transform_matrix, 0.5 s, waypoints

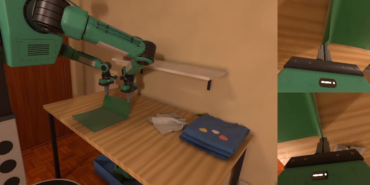R 612 -94 121, 6 -1 -100, 100 1 6, 3. L 600 144 115, 4 1 -100, -100 -2 -4, 3. Base. Camera -225 -965 584, 69 65 -32, 69 -72 4
right matrix: -0.009 0.998 0.055 0.612 1.000 0.009 -0.005 -0.094 -0.006 0.055 -0.998 0.121; gripper: 0.003
left matrix: 0.021 -0.999 0.043 0.600 -1.000 -0.021 0.012 0.144 -0.011 -0.043 -0.999 0.115; gripper: 0.003
base: 0.000 0.000 0.000

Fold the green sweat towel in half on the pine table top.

right matrix: -0.009 0.995 0.100 0.561 1.000 0.010 -0.010 -0.093 -0.011 0.100 -0.995 0.184; gripper: 0.000
left matrix: 0.014 -0.996 0.088 0.556 -1.000 -0.013 0.010 0.145 -0.009 -0.088 -0.996 0.173; gripper: 0.001
